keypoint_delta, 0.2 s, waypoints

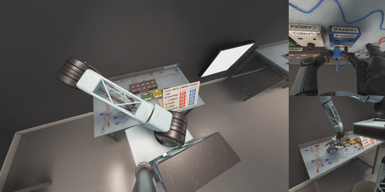R -192 942 530, -25 77 59, -94 -4 -34, 19, tips 0 -22 175, 30 96 176, 0 21 177, -30 95 176. Camera 1893, 0 85 53, 100 0 0

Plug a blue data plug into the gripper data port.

R502516489480480515508481525t500524490i500500500m500464482r500500500
